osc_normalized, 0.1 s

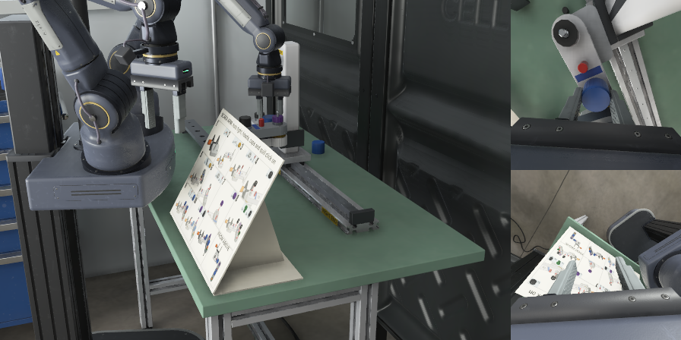R 209 -402 332, 0 0 -100, -84 54 0, 60. L 437 120 187, 0 2 -100, 98 -21 0, 41. Base. Camera 347 -1575 664, 3 94 -34, 100 -3 -2

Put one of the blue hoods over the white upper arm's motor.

[0.000, 0.000, 0.000, 0.000, 0.000, 0.000, -0.09, 0.000, 0.000, 0.000, 0.000, 0.000, 0.000, 0.06, 0.000, 0.000, 0.000]
